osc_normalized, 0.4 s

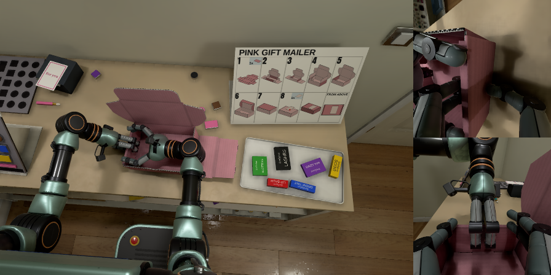R 460 39 84, 13 95 -27, 99 -11 10, 88, tips 0 -53 145, 12 52 147, -12 52 146. L 462 36 27, -4 -65 -76, 6 76 -65, 11, tips 0 15 129, 12 -13 130, -12 -13 131. Base. Camera 165 -245 1004, 34 2 -94, 7 -100 0

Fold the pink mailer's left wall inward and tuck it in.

[0.000, 0.000, 0.000, 0.000, 0.000, 0.000, -0.37, 0.000, 0.000, 0.000, 0.000, 0.000, 0.000, 0.000, 0.000, 0.000, -0.004, 0.000, -0.020, 0.007, -0.012, 0.002, 1.00, 0.000, 0.000, 0.000, 0.000, 0.000, 0.000, 0.000, 0.000, 0.000, 0.000, 0.000, 0.000]
